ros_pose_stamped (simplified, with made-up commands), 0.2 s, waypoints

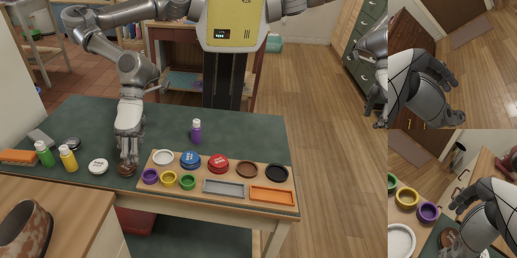R 685 -308 884, 3 0 -100, 99 -11 3, 72, tips 11 7 134, 25 95 136, 7 95 136, -11 43 71. L 565 401 922, 0 0 -100, -100 -9 0, 42, tips 14 -21 135, 25 -80 135, 7 -80 135, -12 -81 131. Base. Camera 1193 -138 1376, -78 -2 -63, -2 100 0
right_pose: {position: {x: 0.6850, y: -0.3085, z: 0.8840}, orientation: {x: 0.744, y: 0.668, z: 0.008, w: 0.010}}
right_gripper: {position: 0.0718}
right_thumb: {thumb_x: 0.0114, thumb_y: 0.0070, thumb_z: 0.1341}
right_index: {index_x: 0.0254, index_y: 0.0949, index_z: 0.1356}
right_middle: {middle_x: 0.0071, middle_y: 0.0950, middle_z: 0.1355}
right_ring: {ring_x: -0.0110, ring_y: 0.0434, ring_z: 0.0712}
left_pose: {position: {x: 0.5646, y: 0.4009, z: 0.9224}, orientation: {x: -0.737, y: 0.676, z: -0.001, w: 0.000}}
left_gripper: {position: 0.0424}
left_thumb: {thumb_x: 0.0137, thumb_y: -0.0213, thumb_z: 0.1345}
left_index: {index_x: 0.0247, index_y: -0.0801, index_z: 0.1354}
left_middle: {middle_x: 0.0068, middle_y: -0.0798, middle_z: 0.1352}
left_ring: {ring_x: -0.0115, ring_y: -0.0807, ring_z: 0.1315}
base: {forward: 0.0000, left: 0.0000, turn_left: 0.000}

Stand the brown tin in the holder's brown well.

right_pose: {position: {x: 0.6915, y: -0.3368, z: 0.8684}, orientation: {x: 0.748, y: 0.664, z: 0.008, w: 0.010}}
right_gripper: {position: 0.0720}
right_thumb: {thumb_x: 0.0114, thumb_y: 0.0073, thumb_z: 0.1341}
right_index: {index_x: 0.0254, index_y: 0.0946, index_z: 0.1356}
right_middle: {middle_x: 0.0071, middle_y: 0.0947, middle_z: 0.1355}
right_ring: {ring_x: -0.0110, ring_y: 0.0434, ring_z: 0.0714}
left_pose: {position: {x: 0.5645, y: 0.4010, z: 0.9223}, orientation: {x: -0.737, y: 0.676, z: 0.000, w: 0.000}}
left_gripper: {position: 0.0426}
left_thumb: {thumb_x: 0.0133, thumb_y: -0.0212, thumb_z: 0.1345}
left_index: {index_x: 0.0246, index_y: -0.0795, index_z: 0.1354}
left_middle: {middle_x: 0.0067, middle_y: -0.0797, middle_z: 0.1352}
left_ring: {ring_x: -0.0115, ring_y: -0.0813, ring_z: 0.1314}
